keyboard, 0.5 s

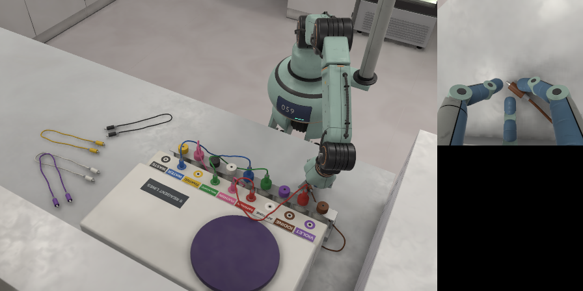R 293 998 859, -6 90 43, 13 44 -89, 24, tips 0 -20 147, 18 10 147, -17 10 147. Base. Camera 1027, 1 70 71, 100 -1 0

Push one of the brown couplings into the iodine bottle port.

> f7 q1
